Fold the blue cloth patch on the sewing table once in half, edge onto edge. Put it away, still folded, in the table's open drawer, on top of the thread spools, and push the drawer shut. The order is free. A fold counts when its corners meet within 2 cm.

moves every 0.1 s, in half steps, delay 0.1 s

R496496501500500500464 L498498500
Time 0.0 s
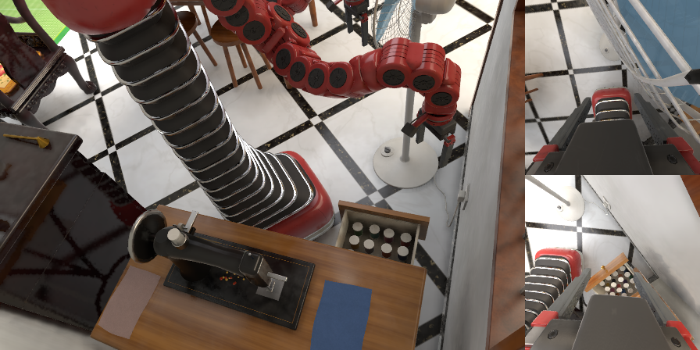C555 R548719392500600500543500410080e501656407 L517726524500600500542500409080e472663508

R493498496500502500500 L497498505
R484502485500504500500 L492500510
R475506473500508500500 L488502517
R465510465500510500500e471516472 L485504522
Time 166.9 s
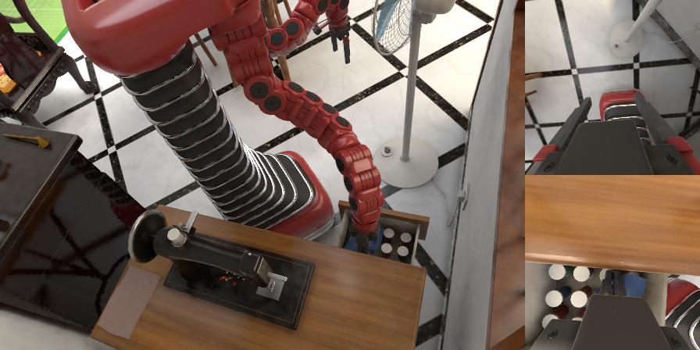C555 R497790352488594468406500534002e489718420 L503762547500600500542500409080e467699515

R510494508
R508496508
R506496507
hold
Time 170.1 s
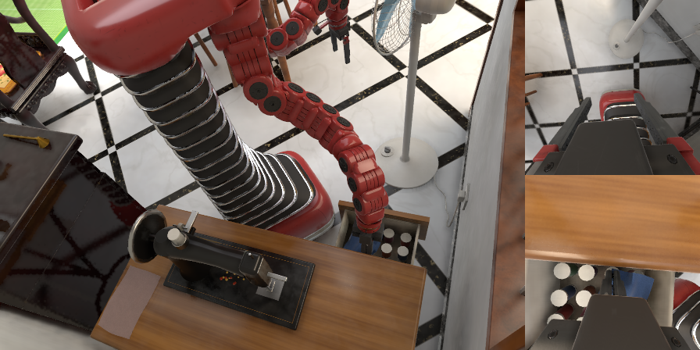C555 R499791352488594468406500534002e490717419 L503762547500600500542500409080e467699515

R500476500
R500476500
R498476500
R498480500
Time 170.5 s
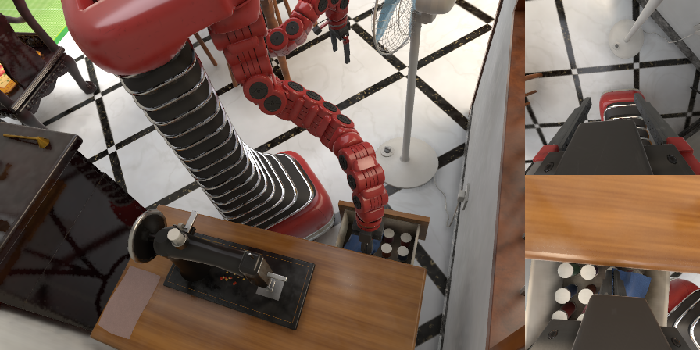C555 R500787352488594468406500534002e490716420 L503762547500600500542500409080e467699515

R498484500
R498490500
hold
hold
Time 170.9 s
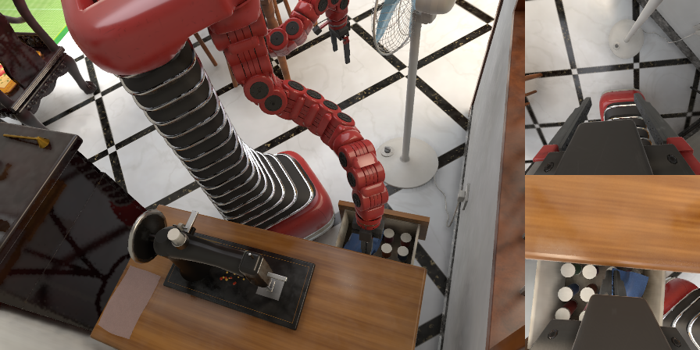C555 R500785352488594468406500534002e491715420 L503762547500600500542500409080e467699515

hold
R500500500
R502504500
R504508499
R506510499
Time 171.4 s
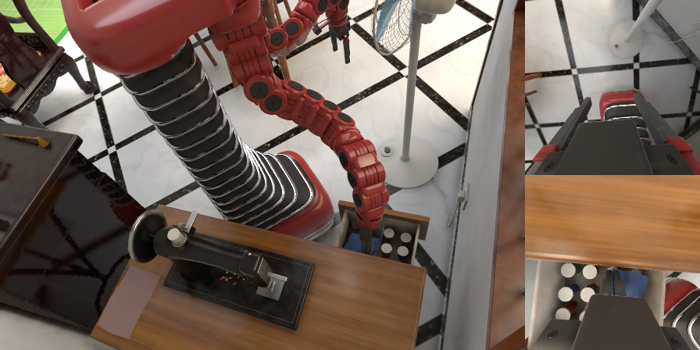C555 R500786351488594468406500534002e491715420 L503762547500600500542500409080e467699515

R508512500
R510514500
R510514500
R510512500
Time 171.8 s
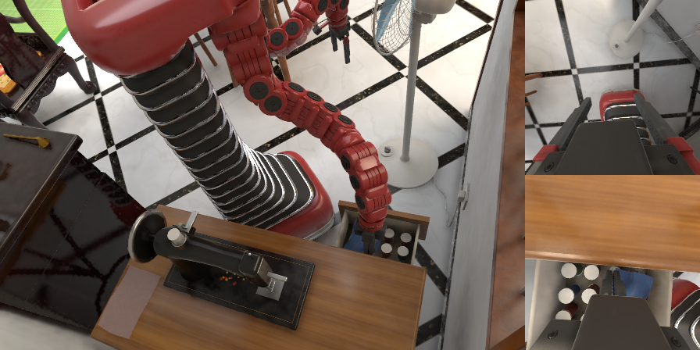C555 R501788351488594468406500534002e491716419 L503762547500600500542500409080e467699515

R508510500
R506508501
hold
hold
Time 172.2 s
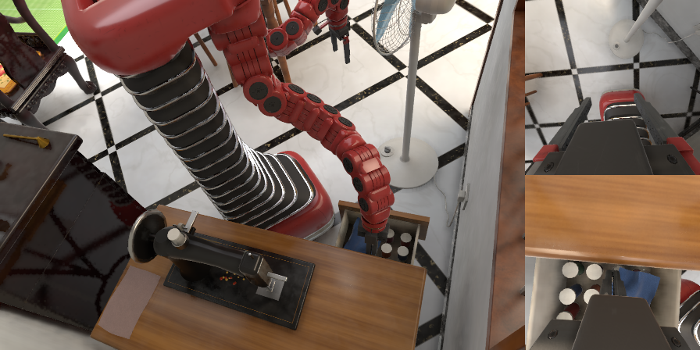C555 R503791351488594468406500534002e491717418 L503762547500600500542500409080e467699515

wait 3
R499498496
R499500494
R498502492
R499502494
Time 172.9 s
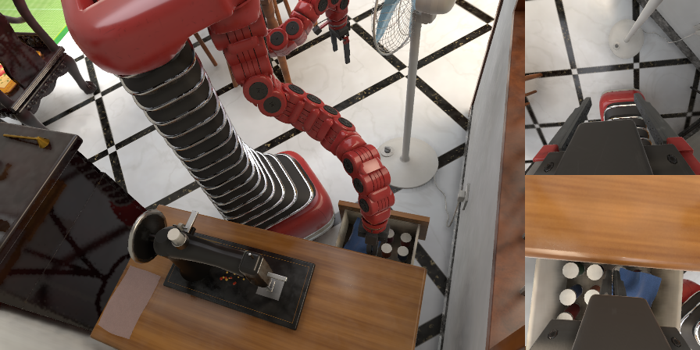C555 R503791350488594468406500534002e490717417 L503762547500600500542500409080e467699515

R499504496
R500504500
hold
hold
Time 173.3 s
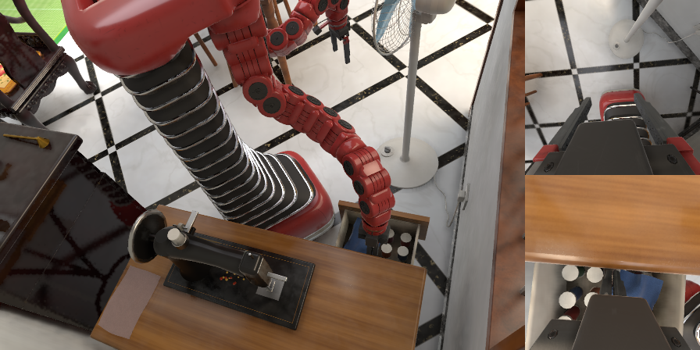C555 R503792350488594468406500534002e490717416 L503762547500600500542500409080e467699515

R498500500
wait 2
R498494500
R499490502
R501488504
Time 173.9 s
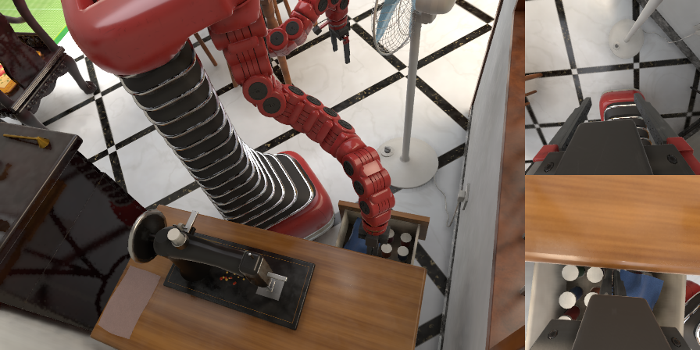C555 R503791350488594468406500534002e490717416 L503762547500600500542500409080e467699515

R501490506
R501496506
R499500506
R499506504
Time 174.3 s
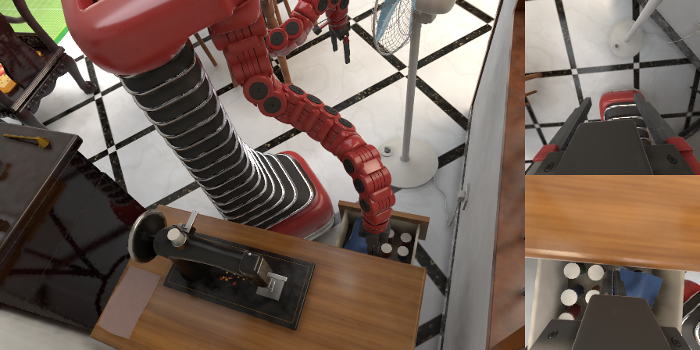C555 R504791351488594468406500534002e491717417 L503762547500600500542500409080e467699515

R499508502
hold
hold
hold
hold
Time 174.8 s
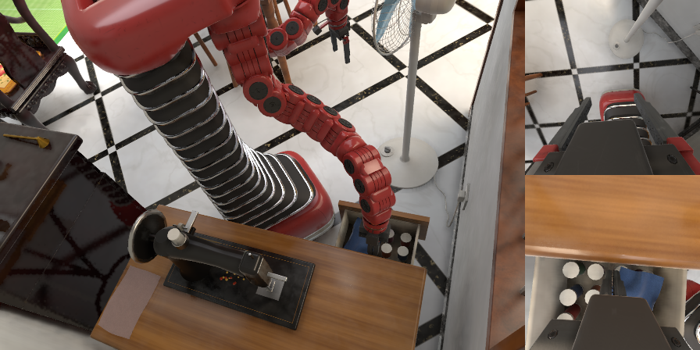C555 R504792351488594468406500534002e490717417 L503762547500600500542500409080e467699515

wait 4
R498502499
R497502497
R494502493
R494502491
R492502492
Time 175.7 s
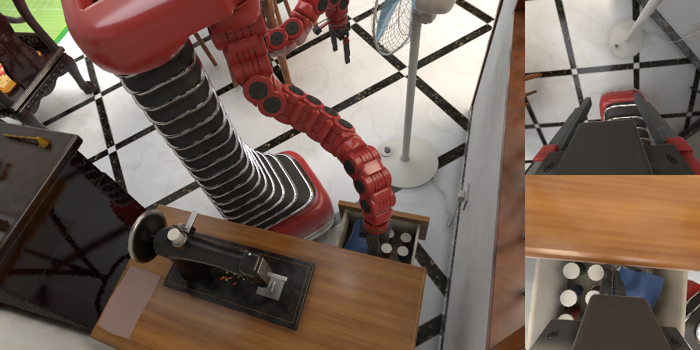C555 R504792350488594468406500534002e490717416 L503762547500600500542500409080e467699515

hold
hold
R496502499
hold
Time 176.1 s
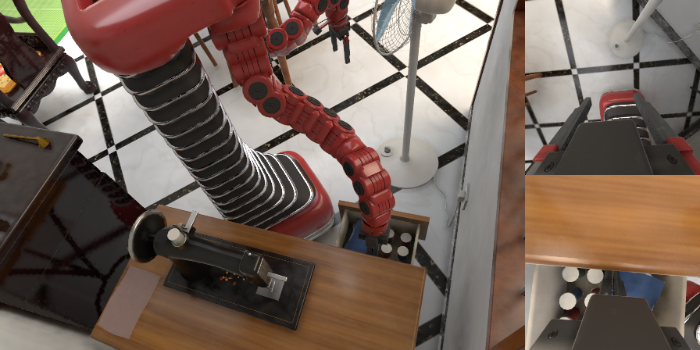C555 R503792349488594468406500534002e490717415 L503762547500600500542500409080e467699515

hold
R499496502
R499490502
R500482502
R500476502
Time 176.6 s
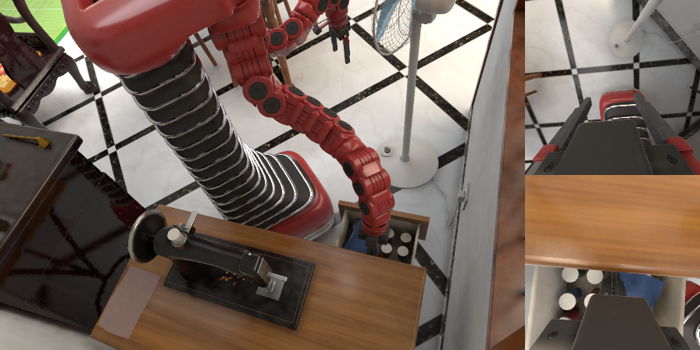C555 R503791349488594468406500534002e490717415 L503762547500600500542500409080e467699515

R499472504502500500500
R499472506504500499500
R499472511507500496500
R500472516509500496500
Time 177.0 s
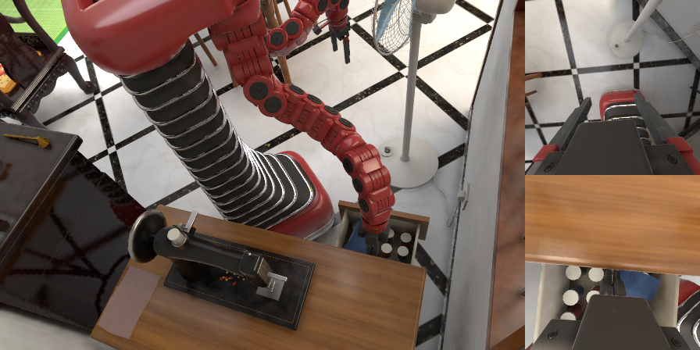C555 R503787350489594469406500534002e491715416 L503762547500600500542500409080e467699515

R499472523509500496500e510476506
R500474527510500498500e511476510
R497476532510500498500e510478514
R498480535510500498500
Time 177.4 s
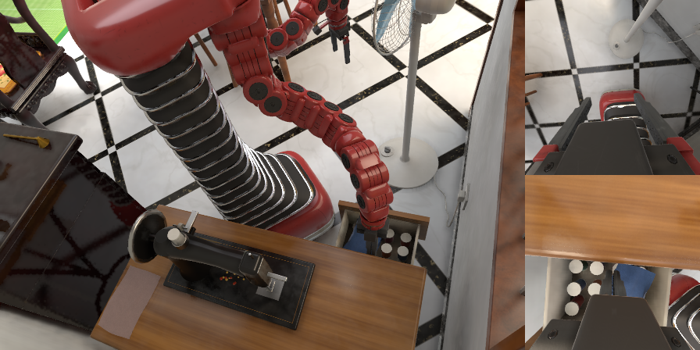C555 R504783353491596474406501534002e492712418 L503762547500600500542500409080e467699515

R497486538510500498500
R499490537508500498500
R498492533508500498500
R499492529
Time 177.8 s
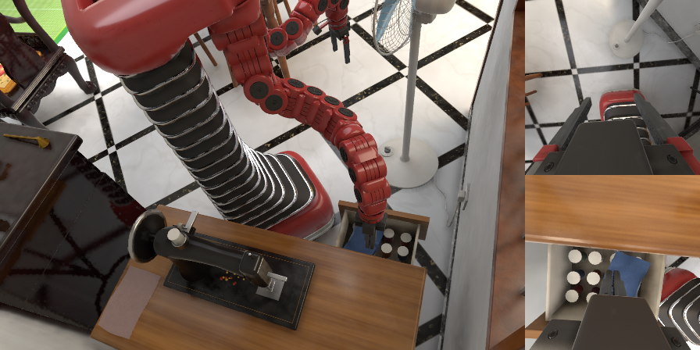C555 R503781359493597478406500534002e493710421 L503762547500600500542500409080e467699515

R498494519
hold
hold
hold
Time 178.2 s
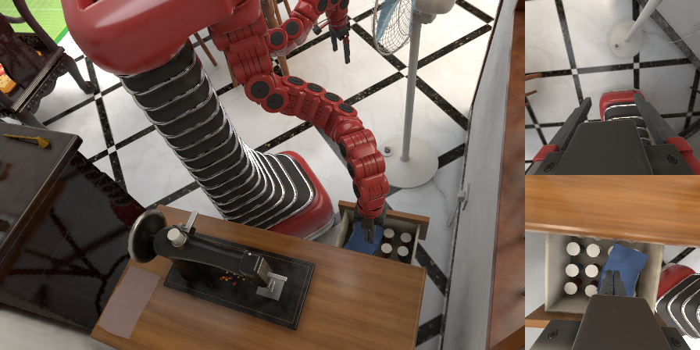C555 R503781362493598480406500534002e494710423 L503762547500600500542500409080e467699515

R498500500
R496504499500502500500
R495510497500504500500
R495514495
R497518495500504500500
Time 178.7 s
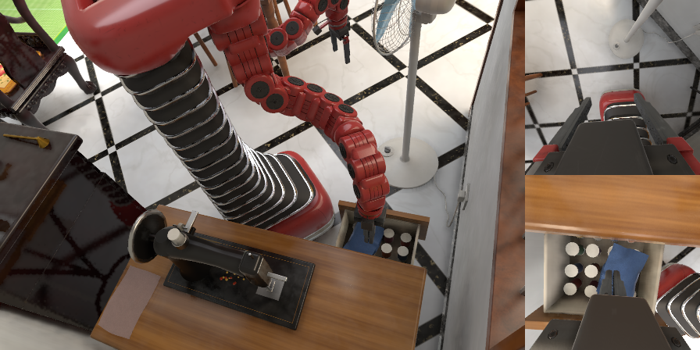C555 R503782362492598480406500535002e493711422 L503762547500600500542500409080e467699515

R495520495500506498500
R495522495500506498500
R495524497500506498500
R497526497500506500500
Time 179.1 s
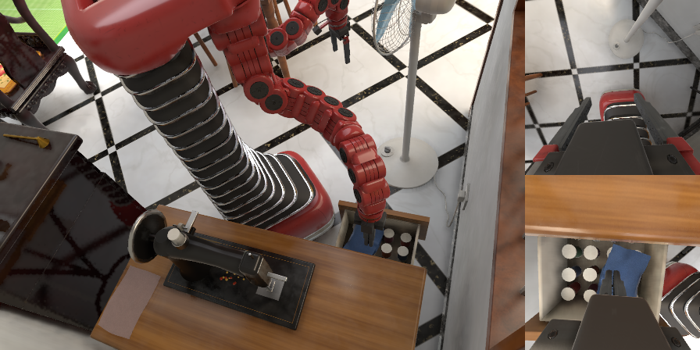C555 R503785361492598480407500537002e492712421 L503762547500600500542500409080e467699515

R500526498500506500500
R500524500
R500520500
R499514502
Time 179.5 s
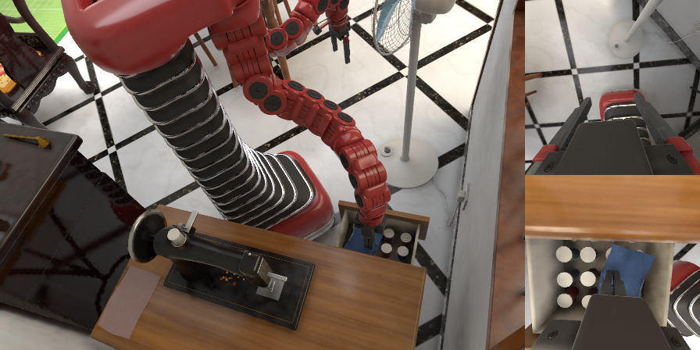C555 R503790360491598481408500540002e491715419 L503762547500600500542500409080e467699515

R497510503
R497506503
hold
hold
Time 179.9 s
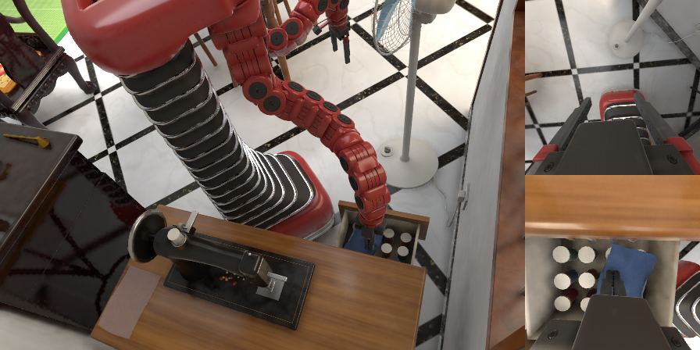C555 R503792360492598481409500540002e490716419 L503762547500600500542500409080e467699515

R499500502500498500500
R499500504500496500500
R499500506500494500500
R499500506500492500500
R500500508500490500500
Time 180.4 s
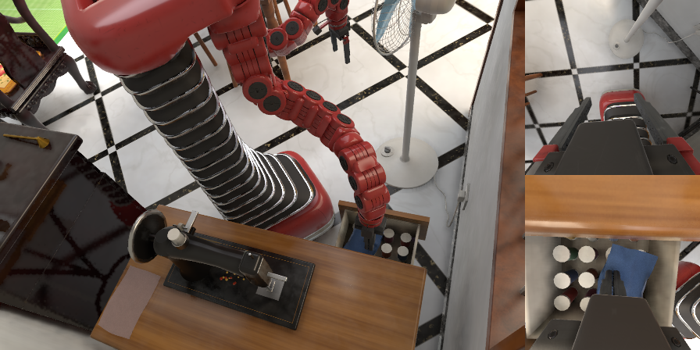C555 R503792361492598480408500539002e490716420 L503762547500600500542500409080e467699515

R500500508500488500500
R502500508502488500500
R502500508502488500500
R502500508500488500500
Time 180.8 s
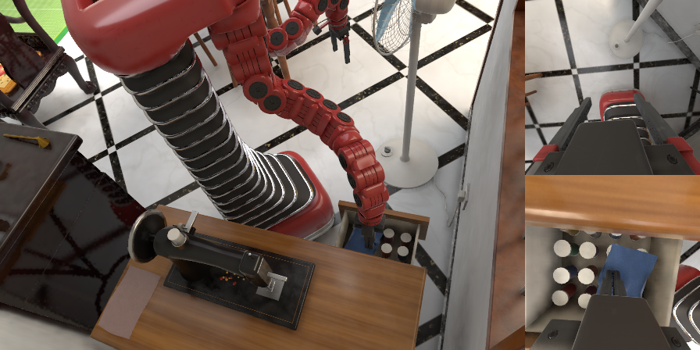C555 R503792362493598480406500533002e490716421 L503762547500600500542500409080e467699515

R502500508500488500500
R501500506500490500500
R501500506500492500500
hold
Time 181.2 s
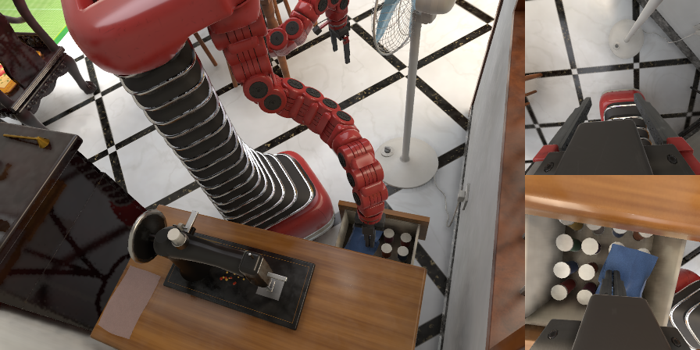C555 R504792363495598480404500528002e490716423 L503762547500600500542500409080e467699515

hold
hold
hold
R499494502
R499490502
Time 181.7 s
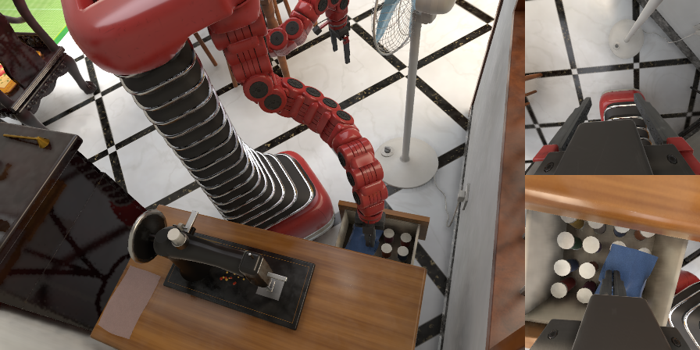C555 R504792363495598479403500526002e490716423 L503762547500600500542500409080e467699515

R498486500e509488502
R498482500e508486500
R498480500
R497480503
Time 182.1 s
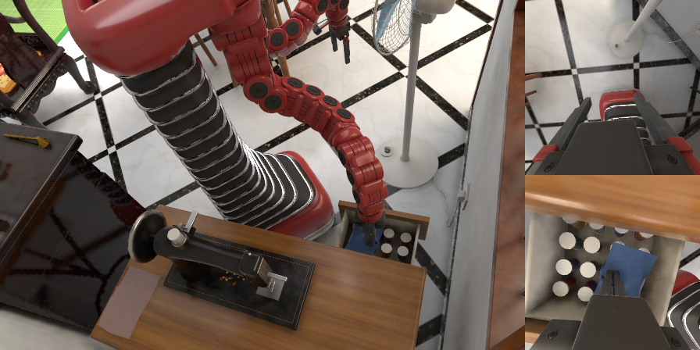C555 R504790363495598479403500526002e492714424 L503762547500600500542500409080e467699515

R500480510502502500500
R504482516504502499500
R508484523506504499500
R511488526506502499500
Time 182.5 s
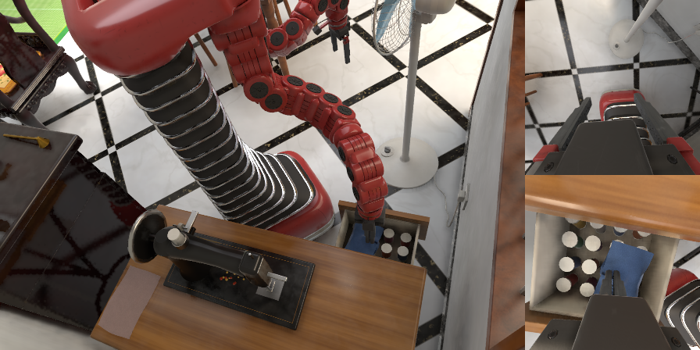C555 R504787365495598481403500526002e492713424 L503762547500600500542500409080e467699515

R511496528506504499500
R509502529506502499500
R509506527506504499500
R506508525506502499500
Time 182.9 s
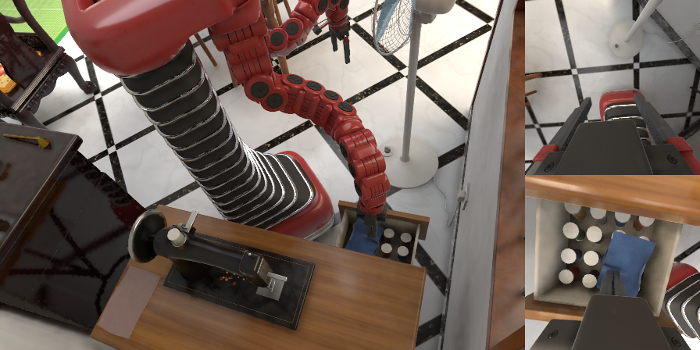C555 R506787370496599484404500528002e494712427 L503762547500600500542500409080e467699515

R505510519
R503514514e495516503
R499514506e494520499
R499514502
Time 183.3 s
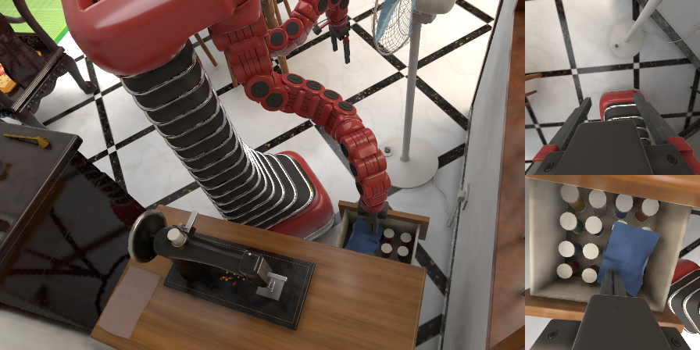C555 R507790372496599486404500528002e493714428 L503762547500600500542500409080e467699515

R499514502
R499512502
R498508500
hold
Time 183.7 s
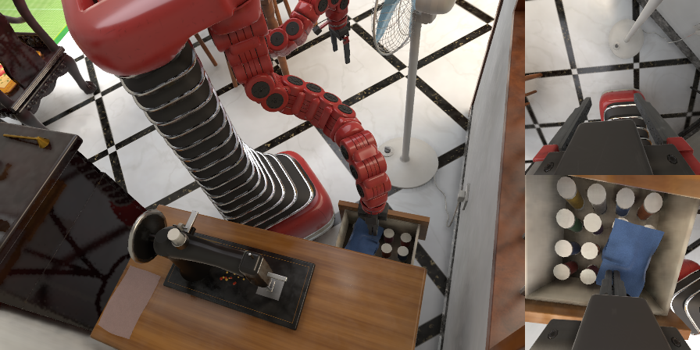C555 R507792372496599486404500528002e492715427 L503762547500600500542500409080e467699515

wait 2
R499500502
R499500504
R499500506500498500500
R501500506500496500500
R502500508500494500500
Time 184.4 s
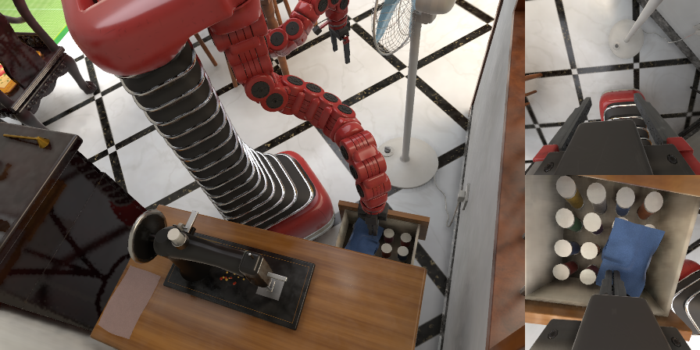C555 R507792373496599486404500528002e492715428 L503762547500600500542500409080e467699515

R502500508500492500500
R500500510500492500500
R500498508
R499498506500494500500
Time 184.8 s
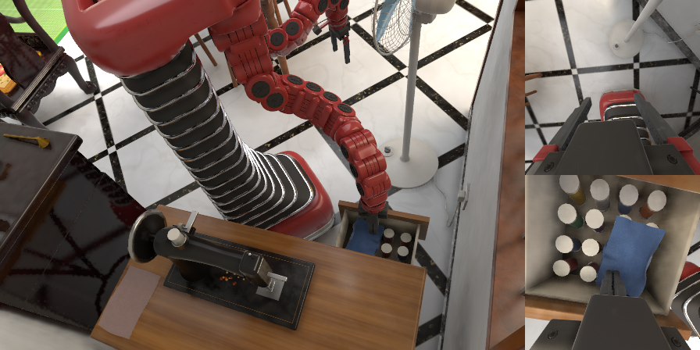C555 R508792374497599486403500524002e493716429 L503762547500600500542500409080e467699515

R499498504
hold
hold
hold
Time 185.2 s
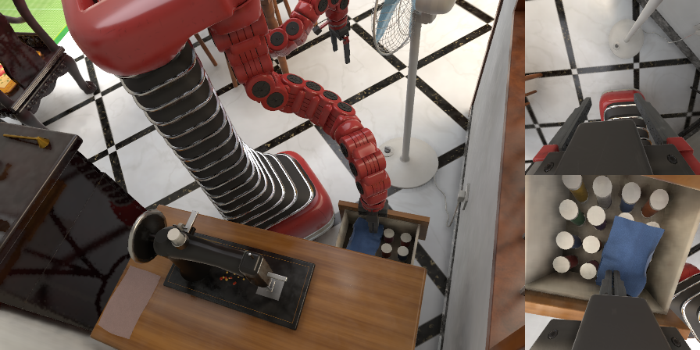C555 R508792375497599486403500522002e493716430 L503762547500600500542500409080e467699515

R498492500
R498484500
R498474499
R497468497
R494466493500502500500
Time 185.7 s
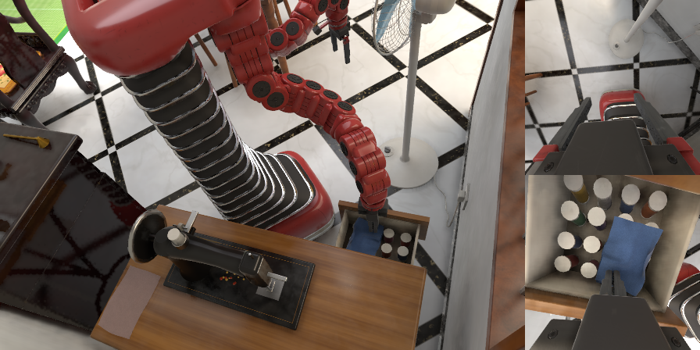C555 R508790375497599486403500522002e493714430 L503762547500600500542500409080e467699515

R494468491498506500500
R488468484496508501500
R483470480494510501500
R474472471494512501500
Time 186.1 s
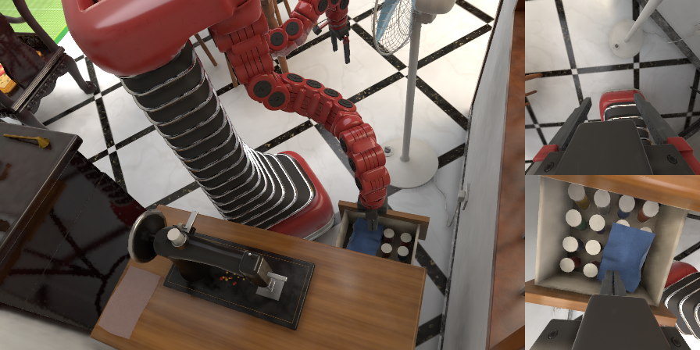C555 R507785373496599485403500525002e494712430 L503762547500600500542500409080e467699515

R472478468494512501500
R469482464495510503500
R467486465495508503500
R470490468496506501500
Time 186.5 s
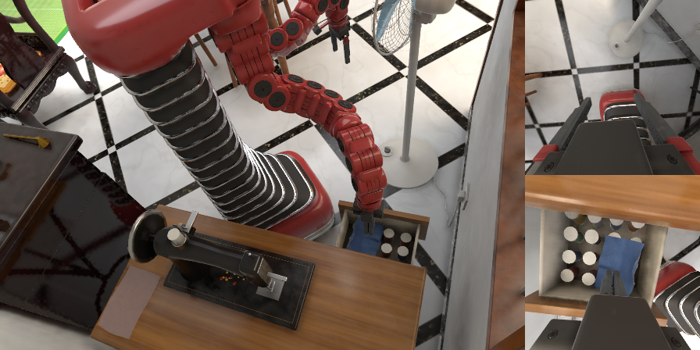C555 R503781367494598482405500531002e493712427 L503762547500600500542500409080e467699515

R475494473496506501500
R483496481
hold
hold
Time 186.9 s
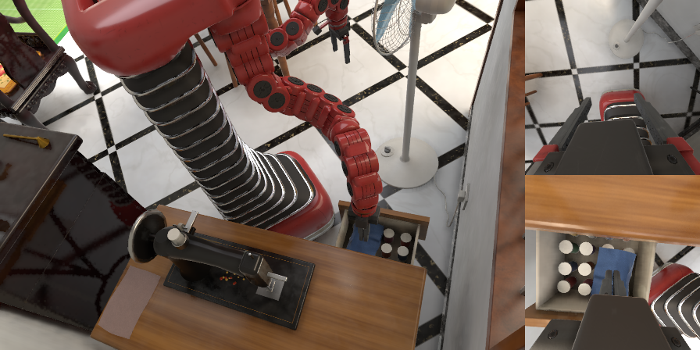C555 R499781363493598480406500534002e492713424 L503762547500600500542500409080e467699515

R498496500
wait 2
R503498497500506498500
R507498496500512498500
R515496492498520499500
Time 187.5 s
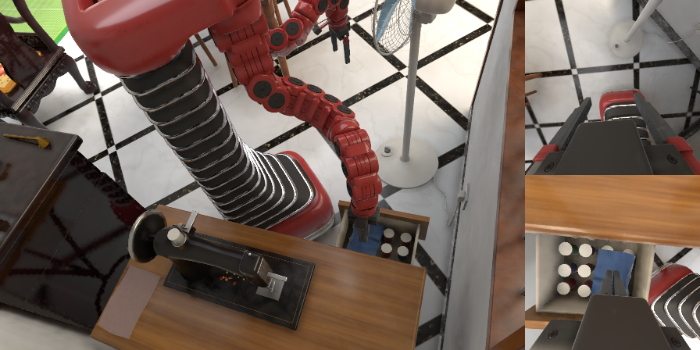C555 R499781363493598480406500535002e492713424 L503762547500600500542500409080e467699515

R518496489498524499500
R523496486496530499500
R525498484495534497500
R529498483495538497500
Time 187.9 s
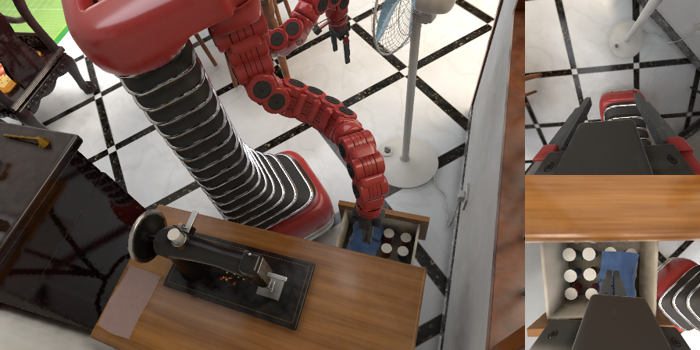C555 R503781361490597480412501548002e494712421 L503762547500600500542500409080e467699515

R531500482495540497500
R534498477493544496500
R536500477493546496500
R537502476493548496500
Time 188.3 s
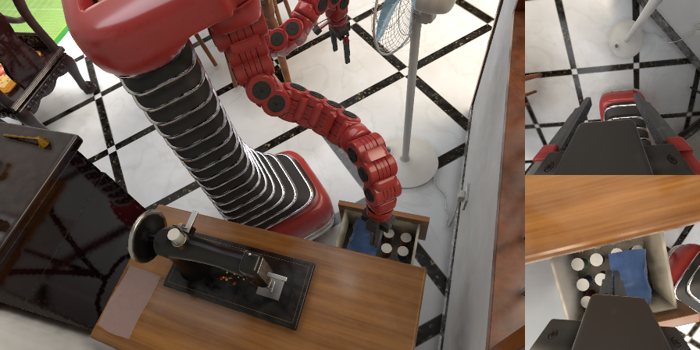C555 R508781358486597479425504566002e495711415 L503762547500600500542500409080e467699515

R537502476493546496500e506474441
R535506475493546496500e505474437
R533510475491544496500
R533514475491542496500
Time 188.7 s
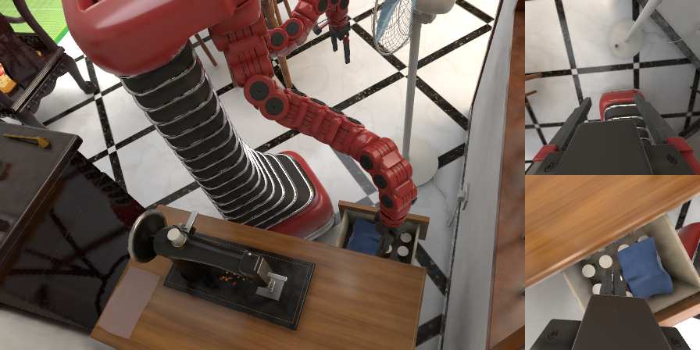C555 R514782354482596480445507583002e497707405 L503762547500600500542500409080e467699515

R531518476491538498500
R526520479493534498500
R522520480493532498500
R519516483495526497500
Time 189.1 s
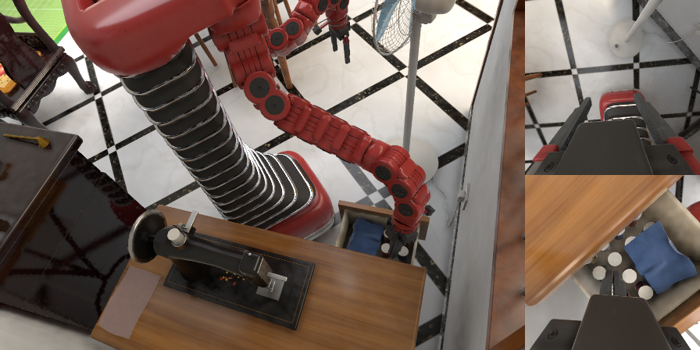C555 R519786350477595479464512593002e500702394 L503762547500600500542500409080e467699515

R513510486495522497500
R510502491497514497500
hold
hold
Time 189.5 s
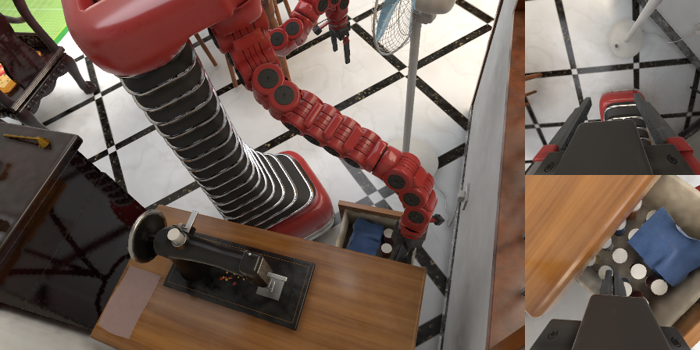C555 R521788348475595480475514596002e505699390 L503762547500600500542500409080e467699515

hold
R498496500
L498498500
hold
hold
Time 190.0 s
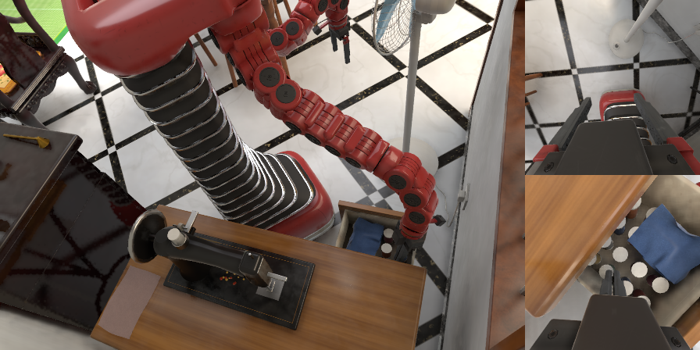C555 R522788348476595480476514596002e505699390 L503762547500600500542500409080e467699515

R497490503498498500500e498494499
R497484505498496500500e491496504
R496476509498494500500e484498512
R495472512498492500500e482502521
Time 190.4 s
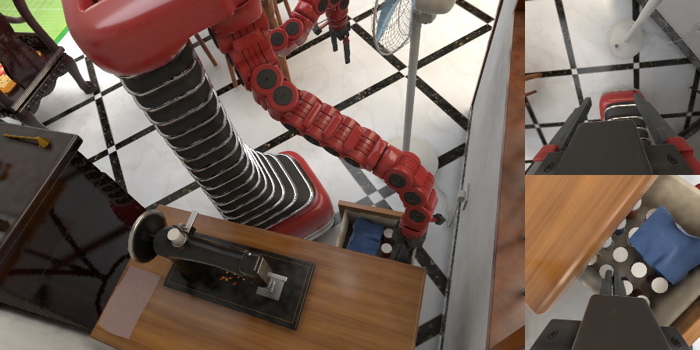C555 R522787348476595478474515595002e503698390 L503762547500600500542500409080e467699515

R494470518498490500500e480502528
R495468520496488501500e481500531
R497464521496488501500
R499462523494486501500
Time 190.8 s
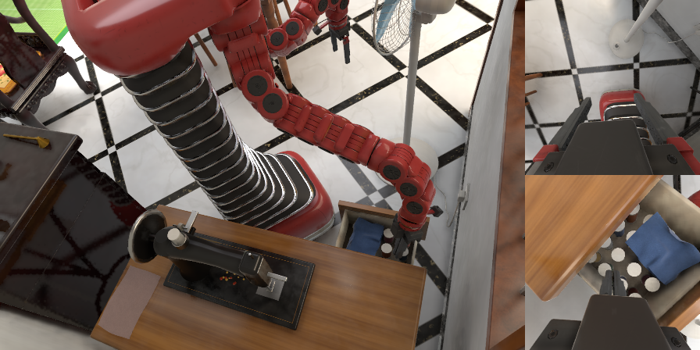C555 R522782351478594475468517593002e500698395 L503762547500600500542500409080e467699515

R500464527494484501500e492498551
R503464528492482502500e500506568
R504464534493482504500e514516589
R504464540489480507500e526518605
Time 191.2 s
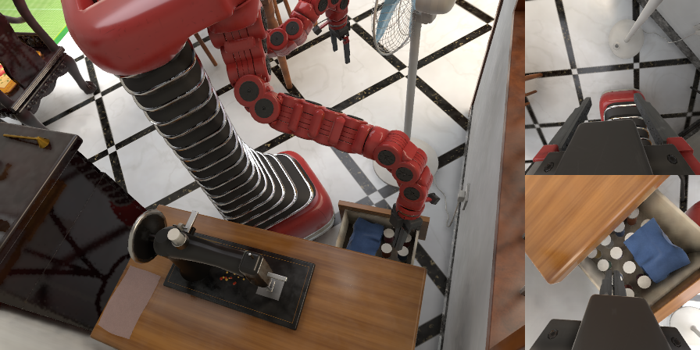C555 R522776355479593470459520589002e499699405 L503762547500600500542500409080e467699515

R506464548488480509500e533518616
R506468556488478511500e533516619
R508472558486478512500e531518618
R506476558486476512500e526518613 Le500498502
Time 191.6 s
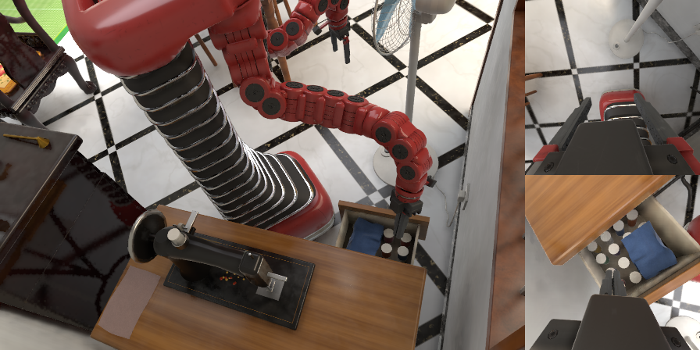C555 R524771363480590462449523582002e503701424 L503762547500600500542500409080e467699515

R508482560485476514500e518524607 Le500498502
R509492564483476514500e510532600 Le500498502
R514498565480478517500e507542595 Le502500501
R516502566478480518500e502548590 Le500502502
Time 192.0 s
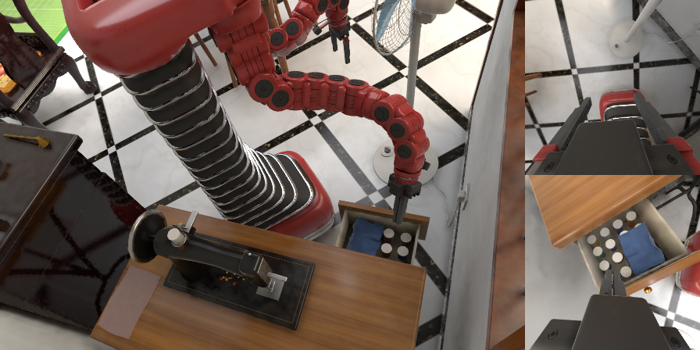C555 R525769372480585452437526573002e505705441 L503762547500600500542500409080e467699515

R517508570478480520500e495552581
R516508566480480519500e493546574
R512512559480480519500e491538562
R510514551480482517500e490532552
